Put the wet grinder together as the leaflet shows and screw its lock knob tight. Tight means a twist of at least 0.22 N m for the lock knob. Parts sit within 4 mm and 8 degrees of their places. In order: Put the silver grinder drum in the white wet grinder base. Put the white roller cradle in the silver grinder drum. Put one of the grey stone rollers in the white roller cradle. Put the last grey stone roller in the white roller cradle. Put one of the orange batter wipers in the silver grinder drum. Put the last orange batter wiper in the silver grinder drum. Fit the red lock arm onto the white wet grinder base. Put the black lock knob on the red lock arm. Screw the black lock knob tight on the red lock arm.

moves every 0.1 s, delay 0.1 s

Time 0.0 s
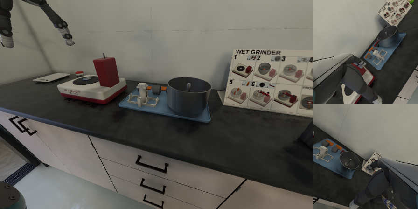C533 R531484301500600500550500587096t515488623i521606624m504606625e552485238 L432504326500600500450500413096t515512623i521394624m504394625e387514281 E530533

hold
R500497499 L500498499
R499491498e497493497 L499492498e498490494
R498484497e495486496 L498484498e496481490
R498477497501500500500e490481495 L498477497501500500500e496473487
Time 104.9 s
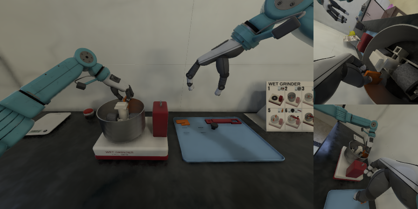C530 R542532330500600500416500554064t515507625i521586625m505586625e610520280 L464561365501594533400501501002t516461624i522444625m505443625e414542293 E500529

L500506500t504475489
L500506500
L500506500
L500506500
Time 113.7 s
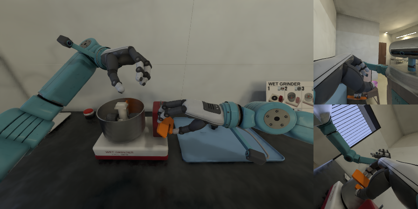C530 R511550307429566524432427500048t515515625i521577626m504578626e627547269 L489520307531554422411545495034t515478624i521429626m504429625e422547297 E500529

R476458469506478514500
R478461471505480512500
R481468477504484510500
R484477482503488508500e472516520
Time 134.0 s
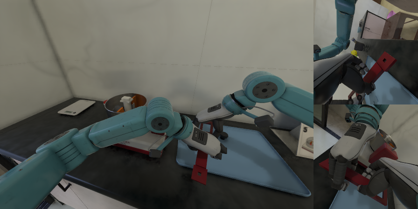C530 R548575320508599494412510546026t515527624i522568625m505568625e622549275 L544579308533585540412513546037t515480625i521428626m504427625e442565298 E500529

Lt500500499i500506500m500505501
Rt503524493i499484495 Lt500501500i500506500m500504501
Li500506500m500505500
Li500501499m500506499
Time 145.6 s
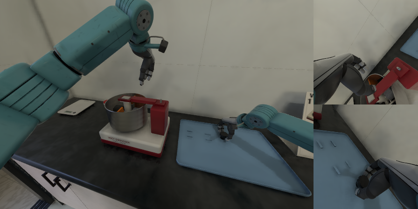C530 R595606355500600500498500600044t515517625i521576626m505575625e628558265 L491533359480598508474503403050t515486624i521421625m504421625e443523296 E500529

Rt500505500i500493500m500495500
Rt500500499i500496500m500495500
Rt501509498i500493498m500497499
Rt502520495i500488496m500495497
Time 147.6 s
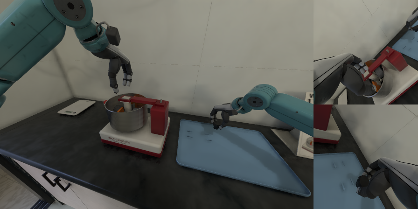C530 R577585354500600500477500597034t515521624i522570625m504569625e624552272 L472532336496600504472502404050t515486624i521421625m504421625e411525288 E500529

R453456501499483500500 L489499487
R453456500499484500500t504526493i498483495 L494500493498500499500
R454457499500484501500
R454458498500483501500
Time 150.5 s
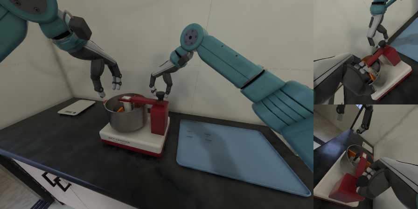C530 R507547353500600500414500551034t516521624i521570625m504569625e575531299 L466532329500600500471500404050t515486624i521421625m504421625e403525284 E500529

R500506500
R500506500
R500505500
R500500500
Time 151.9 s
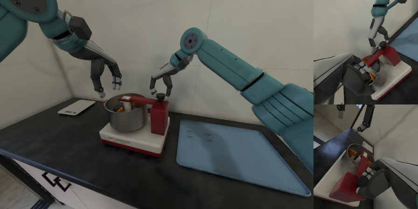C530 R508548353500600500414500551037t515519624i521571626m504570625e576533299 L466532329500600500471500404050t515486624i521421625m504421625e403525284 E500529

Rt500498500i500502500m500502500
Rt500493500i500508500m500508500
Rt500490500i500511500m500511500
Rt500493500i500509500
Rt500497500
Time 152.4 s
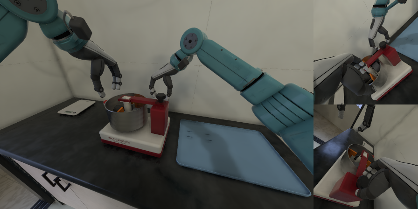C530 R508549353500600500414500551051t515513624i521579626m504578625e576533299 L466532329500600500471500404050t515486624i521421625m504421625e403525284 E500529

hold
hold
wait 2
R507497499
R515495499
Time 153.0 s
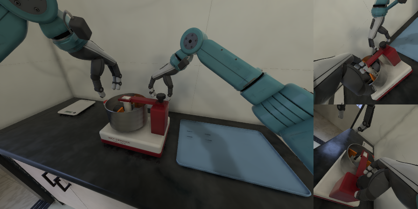C530 R508549353500600500414500551058t515510624i521583626m504583625e576533299 L466532329500600500471500404050t515486624i521421625m504421625e403525284 E500529

R517495503
R515498507
R519500505i499496500
R524500499
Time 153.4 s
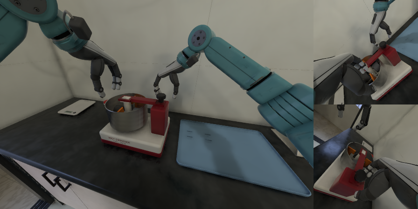C530 R514547354500600500414500551061t515510624i522588626m504583625e579533298 L466533329500600500471500404050t515486624i521421625m504421625e404525284 E500529

R523500488i500492500
R515500478499499500500i501489500
R502500474i502489500
R490500475i503493500
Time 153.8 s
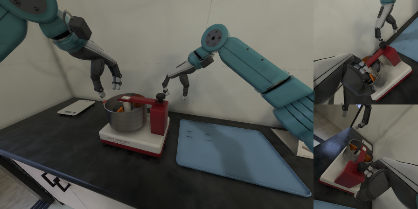C530 R522547349500600500414499551057t515510624i519581625m504583625e587535296 L466532329500600500471499404050t515486624i521421625m504421625e403525283 E500529

R486500480i502499500
R484502484i501502500
R477503490i500505500m501505501e491497503
R472505498m501508501e483495505
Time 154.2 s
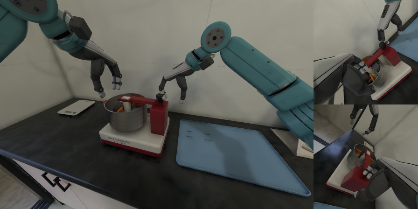C530 R517547342499600501414499551053t515510624i521579625m503577624e589536296 L466532329499600500471500404050t515486624i521421625m504421625e403525284 E500529

R475505511m501512502
R484504522m500516503
R499504528m499516503
R510502526m499509501
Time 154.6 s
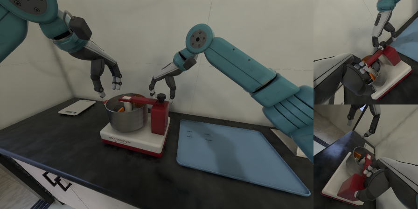C530 R509547346500600500413500550059t515510625i521583625m506586626e582534298 L466532329500600500471500404050t515486624i521421625m504421625e404525284 E500529

R514499520m499501500
R516499516m499495499
R522500511m499493499
R526500502i499493500
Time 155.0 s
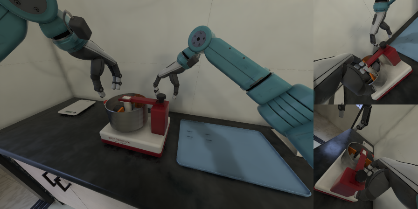C530 R515547354500600500413500550063t515510624i521589625m504587626e579533298 L466532329500600500471500404050t515486624i521421625m504421625e404525284 E500529

R522500489i500491500
R514499479i501490500
R502499475i502492500
R491499474
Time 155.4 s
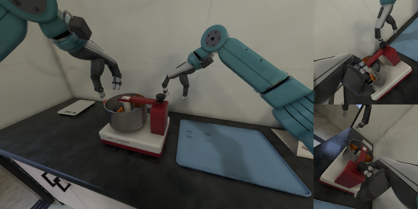C530 R523547350500600500414500551057t515510624i519580625m504584625e587535296 L466532329500600500471500404050t515486624i521421625m504421625e403525283 E500529

R487500477i501500501
R485501481i500502501e502497499
R479502489i500504500
R474503499m502505502
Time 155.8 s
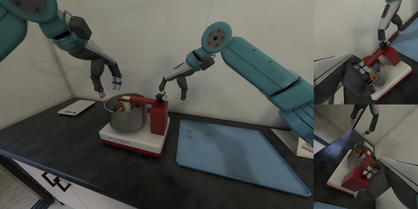C530 R518547341499600500414499551054t515510625i521580626m503579624e590535296 L466532329500600500471500404050t515486624i521421625m504421625e403525284 E500529

R476503512m501509502
R483503523m500514503
R496503529i500501500m499517503
R508503529m497512501
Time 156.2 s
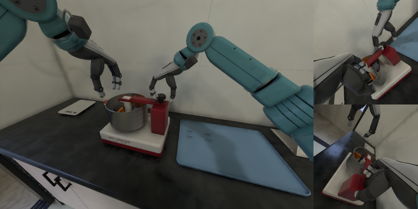C530 R509547346499600500413500550058t515510625i521583625m506584625e582533298 L466532329500600500471500404050t515486624i521421625m504421625e404525284 E500529

R514502522m498504500
R515500516m499497499
R520501510i499496500m500493499
R524501502i499494500
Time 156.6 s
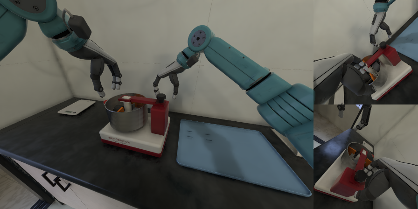C530 R514547354500600500413500550063t515510624i522588625m504589626e579533298 L466532328500600500471500404050t515486624i521421625m504421625e404525284 E500529

R522501489i499492500
R515501478i500491500
R502501474i501490500
R490501474
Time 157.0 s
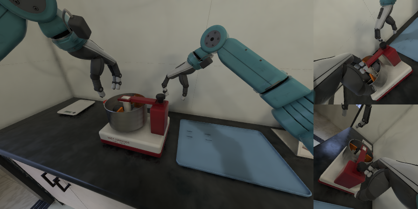C530 R522548350500600500414499551058t515510624i518581625m504584625e587535296 L466532328500600500471499404050t515486624i521421625m504421625e403525283 E500529

R484500477i502500501e504498498
R482500480i502503501
R477502487i501504501
R473504497i501504500m501508502
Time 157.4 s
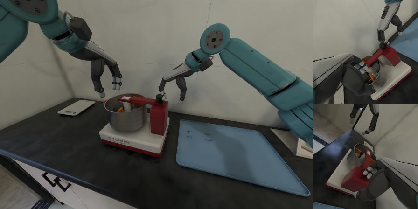C530 R517547342499600501414499551053t515510625i521579626m504577624e590535296 L466533329500600500471500404050t515486624i521421625m504421625e403525284 E500529

R477504510m501512503
R485503521m500515503
R498503527i500501500m499516503
R508503526
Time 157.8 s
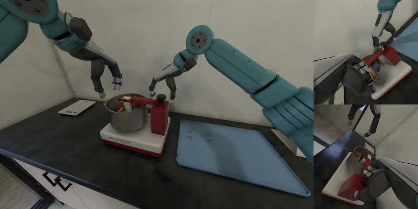C530 R509548346500600500413500550059t515510625i522583626m506586626e582534298 L466533329500600500471500404050t515486624i521421625m504421625e404525284 E500529

R513500520m498503500
R516499517m499496499
R522499511m499493499
R526499502i498493500
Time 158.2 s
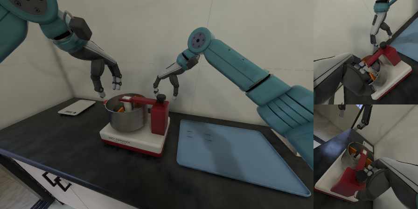C530 R515548354500600499413500550064t515510624i522589625m504589626e579534298 L466533329500600500471500404050t515486624i521421625m504421625e404525284 E500529

R523500489i499491500
R514500479i500489500
R501499476i501491500
R490500476i502495500e509499497
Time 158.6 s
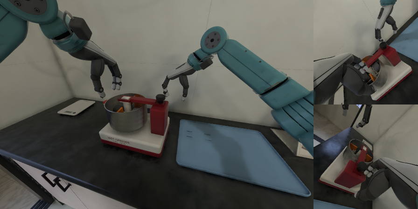C530 R522548350500600500414500551057t515510624i519581625m504584626e587536297 L466533329500600500471500404050t515486624i521421625m504421625e403525284 E500529

R485500478i502500500
R483502480i502502500m501501500
R476504488i501504500
R470504498i500505500m502508501
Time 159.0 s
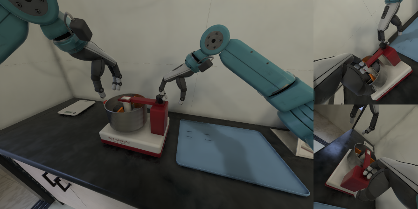C530 R517548342499600501414499551052t515510625i521579625m503576624e590536296 L466533329499600500471500404050t515486624i521421625m504421625e403526284 E500529

R474504511m502513502
R484503522m500518503
R499504527m500518503
R508504525m499511502
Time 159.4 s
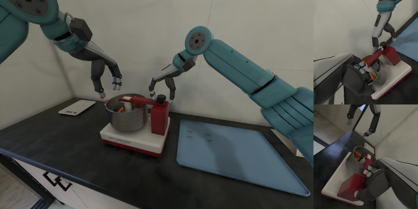C530 R509549347500600500413500550059t515510625i521583625m506586625e582535298 L466533329500600500471500404050t515486624i521421625m504421625e404525284 E500529

R503501515m499501500
R495500508m498494500
R492500504m499492499
R493501502
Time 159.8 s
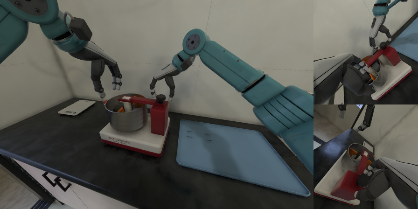C530 R509549353500600500413500550061t515510624i521584625m504587626e577534299 L466533329500600500471500404050t515486624i521421625m504421625e403525284 E500529

hold
R499500500
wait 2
Rt500502500i500497500m500497500
Rt500504500i500495500m500495500
Rt500504500i500495500m500495500
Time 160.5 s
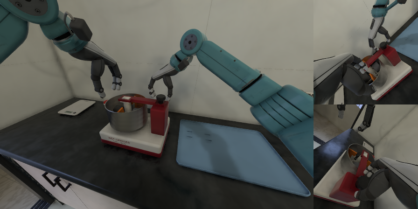C530 R508549353500600500414500550058t515510624i521583625m504583625e575534299 L466533329500600500471500404050t515486624i521421625m504421625e403525284 E500529

Rt500504500i500495500m500495500
Rt500504500i500495500m500495500
Rt500504500i500495500m500495500
Rt500504500i500495500m500495500
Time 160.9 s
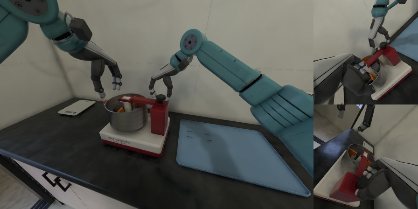C530 R508549353500600500414500550047t515515624i521577625m504577625e575534299 L466533329500600500471500404050t515486624i521421625m504421625e403525284 E500529

Rt500504500i500496500m500495500
Rt500504500i500496500m500495500
Rt500500499i500496500m500495500
R500500500500501500500t500501500i500499500m499500500
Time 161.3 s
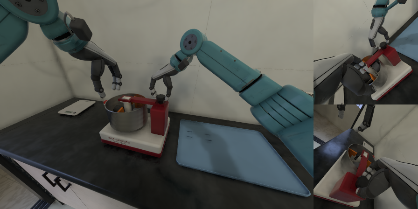C530 R508549353500600500414500550038t515518625i521571625m504570625e575534299 L466533329500600500471500404050t515486624i521421625m504421625e403525284 E500529

R500500500500507500500t501514497i500493498m500497498
R501500500500513500500t502527493i499485496m500493497
R501500500500516500500t504535489i499480494m501489496
R500499501500516500500t504533490i499480494
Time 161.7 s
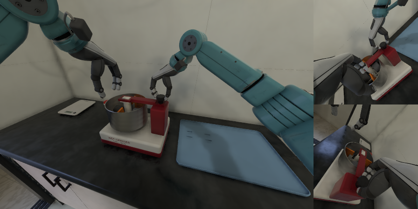C530 R508549353500600500421500561034t514521624i521570625m504570625e576534299 L466533329500600500471500404050t515486624i521421625m504421625e403525284 E500529

R500499501500516500500i499478493m500488496e504493498
R500500501500516500500t505533489
R501499500500517500500
R501499500500517499500
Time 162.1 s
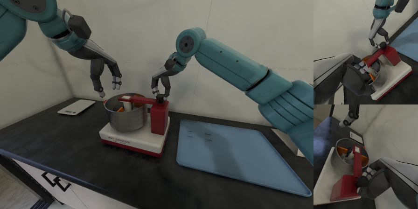C530 R508549353500600499437500578033t513521624i521569625m504569625e578531298 L466532328500600500471500404050t515486624i521421625m504421625e403525284 E500529

R501499500500516500500
R500499500500516500500
R501499501500517500500t508533489
R501499501500516500500
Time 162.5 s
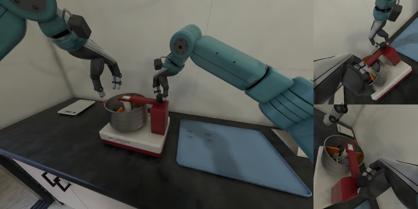C530 R508549353500600499457500590033t512521624i521569625m504570625e577529297 L466532328500600500471500404050t515486624i521421625m504421625e404525284 E500529

R502499500501512499500
R501499500500509499500
R502499500500507500500
R502499500500506500500t510534489
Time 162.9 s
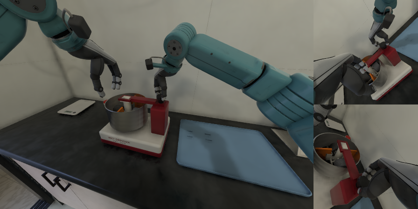C530 R508549353500600500472500596034t511521624i521569625m504570625e575527297 L466532328500600500471500404050t515486624i521421625m504421625e404525284 E500529

R502499500500506500500
R501500500500500500500
hold
Rt511534489
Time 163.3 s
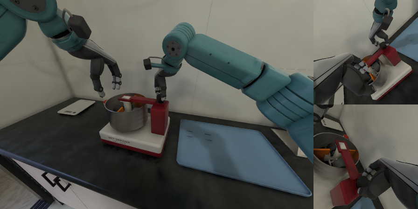C530 R508549353499600500474500597034t512521624i521569625m504570625e575527297 L466532328500600500471500404050t515486624i521421625m504421625e404525284 E500529

hold
hold
R500500500500506500500
R500500499500510500500
R501500499500508500500t511534489
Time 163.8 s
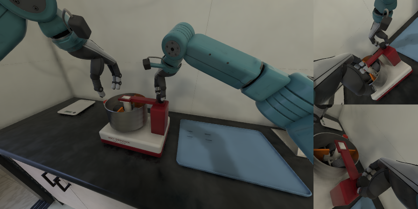C530 R507549353499600500478500598033t512521624i522569625m504570625e574527297 L466532328500600500471500404050t515486624i521421625m504421625e404525284 E500529

hold
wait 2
Rt512533488
hold
hold
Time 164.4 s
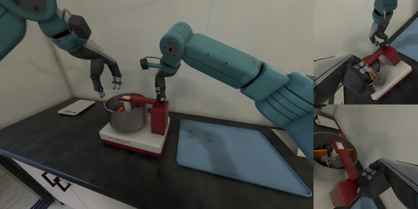C530 R508549353499600500482500598033t513522624i522569625m504570625e574526297 L466532328500600500471500404050t515486624i521421625m504421625e404525284 E500529

R500499500t506517496i499489497m500493498
Rt499500500i500499500m500499500
Rt499499500i500501500m500501500
R500498500t499499500i500502500m500502500
